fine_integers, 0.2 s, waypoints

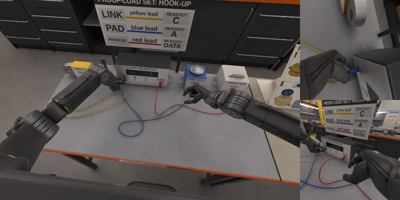R 489 -99 989, 0 62 -79, 98 15 12, 12, tips 13 22 104, 13 56 105, 5 36 62, -9 34 55, -18 32 50. L 631 216 891, 57 -66 -49, 4 -58 81, 7, tips 13 -25 104, 13 -51 105, 6 -38 52, -8 -36 47, -18 -35 43. Base. Head 7 56. Camera 125 8 1487, 56 7 -83, 12 -99 0
48851,-9863,98949,-16701,-20340,-7067,1156,1311,2228,10414,1262,5644,10504,520,3646,6204,-857,3382,5546,-1824,3232,5026,63135,21623,89051,21188,3835,6422,712,1330,-2478,10430,1330,-5104,10503,562,-3796,5236,-827,-3579,4662,-1812,-3478,4262,0,0,0,1193,9700

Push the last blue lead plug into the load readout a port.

47673,-10071,98772,-14709,-21205,-5722,1168,1302,2215,10415,1251,5606,10500,512,3655,6207,-863,3383,5545,-1801,3234,5040,62576,22226,89565,21186,3840,6422,1102,1330,-2178,10430,1333,-5344,10509,557,-3750,5308,-846,-3515,4722,-1781,-3478,4263,6,12,-1,1191,9699
